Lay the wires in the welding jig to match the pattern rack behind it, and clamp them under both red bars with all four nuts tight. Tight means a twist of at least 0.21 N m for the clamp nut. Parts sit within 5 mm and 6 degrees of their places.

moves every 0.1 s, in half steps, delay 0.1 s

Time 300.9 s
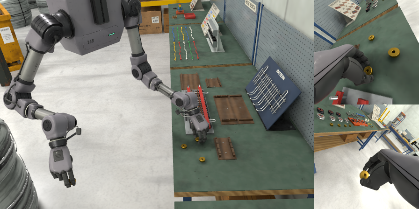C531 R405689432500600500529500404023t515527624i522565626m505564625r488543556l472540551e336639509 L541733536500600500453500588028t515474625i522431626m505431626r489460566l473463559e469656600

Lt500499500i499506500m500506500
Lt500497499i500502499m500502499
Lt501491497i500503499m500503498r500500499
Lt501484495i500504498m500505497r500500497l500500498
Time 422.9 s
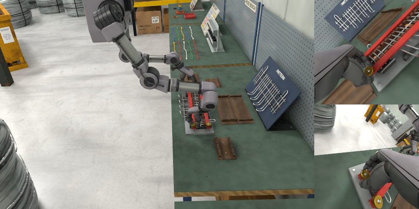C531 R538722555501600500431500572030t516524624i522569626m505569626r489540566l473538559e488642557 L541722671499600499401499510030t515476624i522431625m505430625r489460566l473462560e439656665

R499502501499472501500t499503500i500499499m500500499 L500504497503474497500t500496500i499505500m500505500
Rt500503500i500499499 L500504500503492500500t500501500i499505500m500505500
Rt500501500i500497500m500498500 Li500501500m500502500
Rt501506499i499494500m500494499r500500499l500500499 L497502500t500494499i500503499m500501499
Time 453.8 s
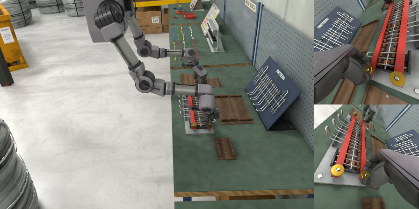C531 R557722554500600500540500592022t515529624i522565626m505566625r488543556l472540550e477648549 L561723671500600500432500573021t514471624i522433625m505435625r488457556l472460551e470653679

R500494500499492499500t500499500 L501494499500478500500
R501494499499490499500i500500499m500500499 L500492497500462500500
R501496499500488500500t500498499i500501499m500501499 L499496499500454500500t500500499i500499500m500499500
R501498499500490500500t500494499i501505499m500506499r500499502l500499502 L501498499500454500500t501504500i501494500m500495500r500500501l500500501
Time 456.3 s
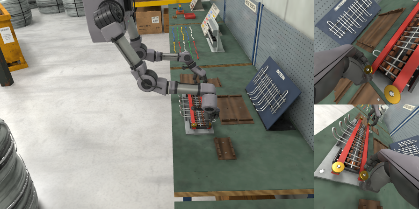C531 R557721554500600500530500595042t515518624i523575625m505575625r489540566l473538559e480647548 L561723671500600500409500542021t515470624i522434625m505435625r489460564l473462557e463655673

Li498522492m500522490r500500497l500500498
Lt505459479r500500497l500500498
Lr500500497l500500498
Lr500499497l500500498
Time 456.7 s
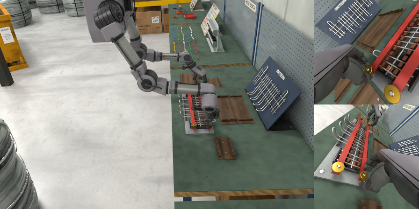C531 R557721554500600500530500595042t515518624i523575625m505575625r489540566l473538559e480647548 L561723671500600500409500542020t515470624i522434625m505436625r489460560l473462555e463655673

hold
Lr500499498l500499498
L501498499
Lr500499498l500499498
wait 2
L501498499500508500500r500499499l500499499
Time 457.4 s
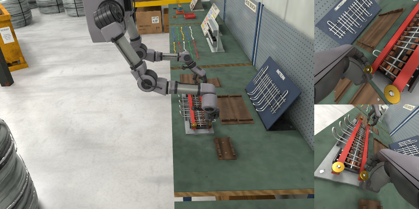C531 R557721554500600500530500595042t515518624i523575625m505575625r489540566l473538559e480647548 L561723671500600500409500542020t515470624i522434625m505436625r488458556l473461552e463655673

L501498499500516500500
L501498499500520500500
L501498499500520500500
L501498499500520500500
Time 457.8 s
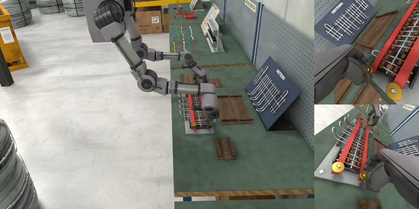C531 R557721554500600500530500595042t515518624i523575625m505575625r489540566l473538559e480647548 L561723671500600500414500551020t516471624i522434625m505437625r488457555l472460551e465654675

L499498496499520501500
L499498496499520501500i498523491m500518491l500499500
L499500496499518501500
L497500494500518500500
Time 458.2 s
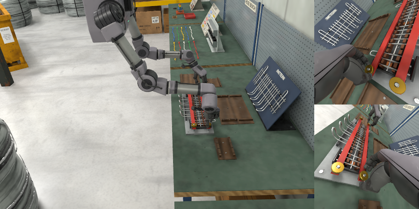C531 R558721555500600500530500595042t515518624i523575625m505575625r489540566l473538559e480647548 L562723672500600500422500563019t515470624i522433625m505439625r488457555l472460551e468653678

L497498494500520500500
L496500493499516501500
L496500493497510500500
L496500493499508501500
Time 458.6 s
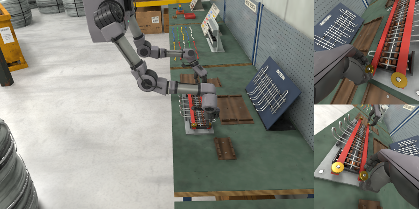C531 R558721555501600500530500595042t515518624i523575625m505575625r489540566l473538559e480647548 L562723672500600500429500571019t517470624i522433625m505440624r488457555l472459551e470653679

L496500493499508501500
L496500493499508501500t503459478i498525490m500515492
L495500491499508501500
L495500491499510501500
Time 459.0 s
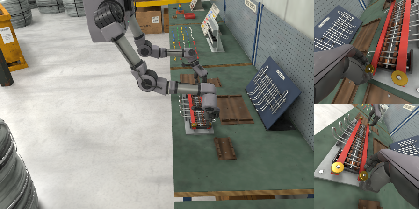C531 R558721555500600500530500595042t515518624i523575625m505575625r489540566l473538559e480647548 L562723672500600500433500574019t517470624i522433625m505440624r488457555l472459551e471652679

L495500491499510501500
L499500499500498500500
hold
L499500496t502459479m500514493
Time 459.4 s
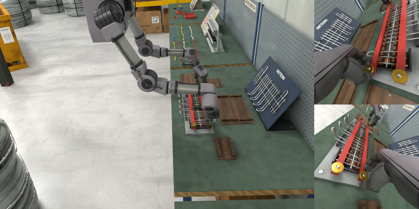C531 R557721554500600500530500595042t515518624i523575625m505575625r489540566l473538559e480647548 L562723672500600500433500574018t517469624i522432625m505440624r488457555l472459551e472652680

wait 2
Lt501468486i499519493m500511495
Lt500489497i500507499m500504499
Lt500501500i500499500m500499500
hold
Li500499500
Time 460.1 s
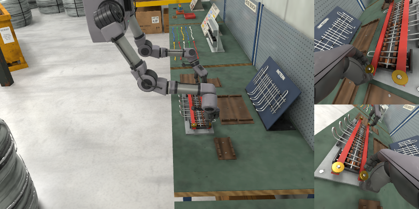C531 R557721554500600500530500595042t515518624i523575625m505575625r489540566l473538559e480647548 L562723672500600500433500574023t516473624i522431625m505439625r488457555l472459551e472652679

Lt500499500i500499500m500499500
Lt500501500i500497500m500497500
Lt500506500i501494500m500491500r500501503l500501502
Lt499510500i501491500m500486500r500503506l501502505
Lt499509500r500502507l501503505
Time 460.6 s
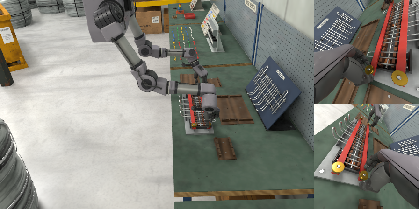C531 R557721554500600500530500595042t515518624i523575625m505575625r489540566l473538560e480647548 L562723671500600500433500575035t516478624i523425626m505430625r488458558l472461553e472652679

Lt499505500i500497500m500494501r500502506l500502506
Lt499501500i500501500r500500505
Lt500499500i500502500m500501500l500500503
Lt500499500i500503500r500500502
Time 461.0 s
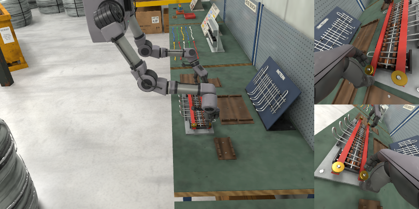C531 R557721554500600500530500595042t515518624i523575625m505575625r489540566l473538559e480647548 L562723671500600500433500575044t515482624i523423626m505424625r489460565l473462559e472652679

hold
hold
R500484500 L499482501
R496466498500504500500 L496464501
R476456495500516500500 L480452505500494500500
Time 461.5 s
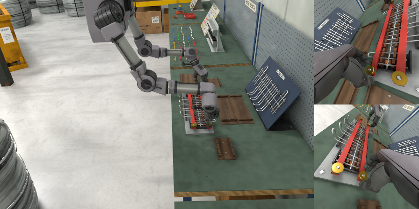C531 R557718554501600500531500595042t515518624i523575625m505575625r489540566l473538560e478648548 L562719671500600500433500575042t515482624i523425626m505425625r489460566l473462559e470652680

R454452491500532500500 L459446508500488500500
R428450490501548501500 L432446512499480501500
R418446488501558501500 L417444514499476501500
R411442487500562500500 L409440516499474501500
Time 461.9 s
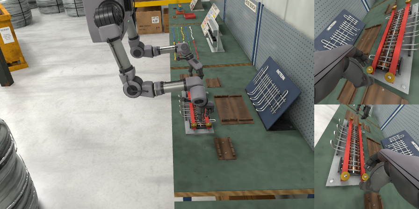C531 R544706552500600500559500580042t515518624i523575625m505575625r489540566l473538560e454655546 L549707674500600500424500565042t515482624i523425626m505425625r489460566l473462559e452655684

R414444487500560500500 L412442519500474500500
R421446489501556501500 L420444517500476500500
R434456490501548501500 L430454513499478501500
R449464492500538500500 L446464509499482501500
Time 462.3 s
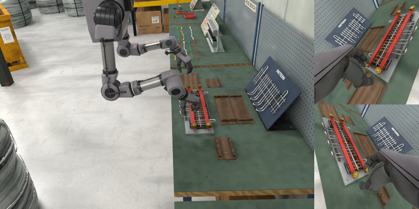C531 R528695549500600500586500551042t515518624i523575625m505575625r489540566l473538560e429655548 L532695677500600500414501551042t515482624i523425626m505425625r489460566l473462559e432652690

R462476494500526500500 L461476508500488500500
R480486496500516500500 L480486505
hold
hold
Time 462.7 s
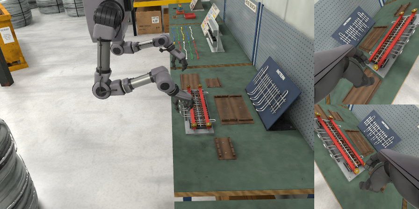C531 R522692549500600500592500539042t515518624i523575625m505575625r489540566l473538560e422654550 L527692678501600500411501546042t515482624i523425626m505425625r489460566l473462559e425650692

hold
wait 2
L500500500
L499500501
hold
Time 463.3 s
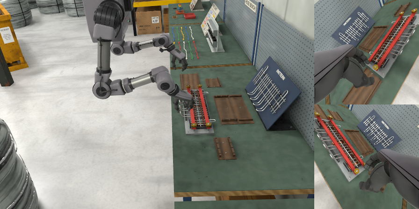C531 R523692549500600500592500539042t515518624i523575625m505575625r489540566l473538560e423654551 L527692678500600500411501546042t515482624i523425626m505425625r489460566l473462559e425650692

hold
hold
hold
hold
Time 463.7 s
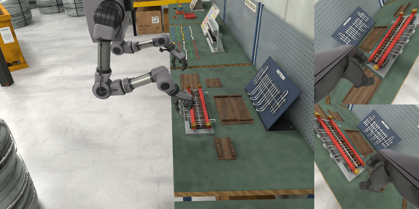C531 R523692549500600500592500539042t515518624i523575625m505575625r489540566l473538560e423654551 L526692678500600500411501546042t515482624i523425626m505425625r489460566l473462559e425650692

hold
hold
hold
hold
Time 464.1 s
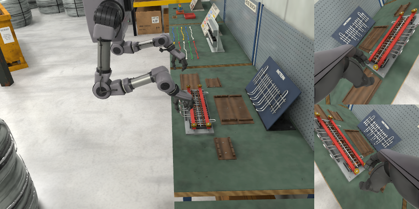C531 R523692549500600500592500539042t515518624i523575625m505575625r489540566l473538560e423654551 L526692678500600500411501546042t515482624i523425626m505425625r489460566l473462559e425650692

done
